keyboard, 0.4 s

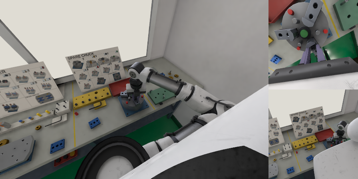R 10 485 350, 0 100 0, 100 0 10, 21. Base. Head -26 49. Camera 1460, 0 75 66, 100 0 0

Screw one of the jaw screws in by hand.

> d1 r1 s1 q8 z9
